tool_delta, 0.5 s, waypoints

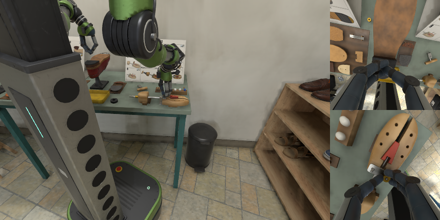R 6 405 759, 0 100 -1, 52 -1 -86, 5, tips 0 -12 145, 12 7 146, -12 14 147. L -434 238 965, 0 100 0, 100 0 3, 0, tips 0 0 142, 12 0 145, -12 -2 145. Base. Camera 1265, 1 56 83, 100 -2 0

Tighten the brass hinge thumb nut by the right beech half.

R499499499501501525501t500498500i500501500m500501500 L500500500500500500501t500481487i500517490m500516491 B500500500
